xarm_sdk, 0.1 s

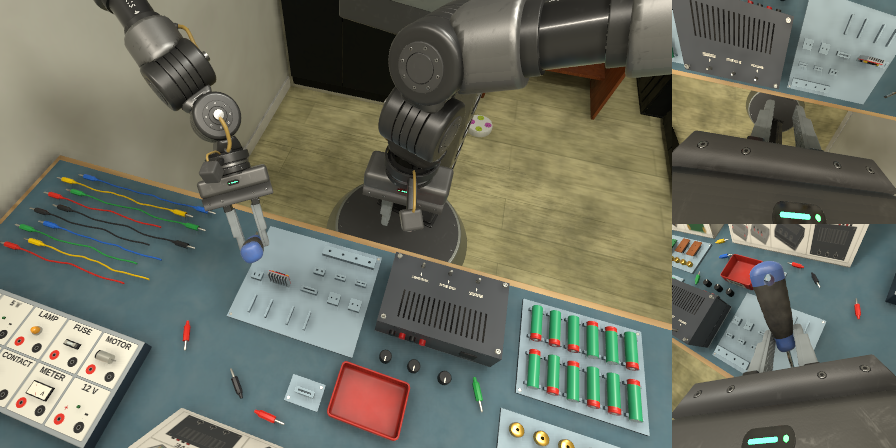R 576 -89 148, 47 54 -70, 73 -68 -3, 27. L 451 115 204, 0 0 -100, 20 -98 0, 27. Base. Camera 777 200 719, -45 -28 -85, -50 86 -2
right.set_servo_cartesian([575.7, -89.0, 147.8, -177.6, -45.5, 45.6])
right.set_gripper_position(206)
left.set_servo_cartesian([450.5, 114.8, 204.3, 179.9, 0.2, 11.5])
left.set_gripper_position(210)
base.move(0.0, 0.0, 0.0)

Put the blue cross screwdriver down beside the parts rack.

right.set_servo_cartesian([584.3, -105.5, 133.6, -176.1, -38.5, 38.5])
right.set_gripper_position(0)
left.set_servo_cartesian([447.5, 117.3, 188.2, 179.8, 0.1, 11.5])
left.set_gripper_position(288)
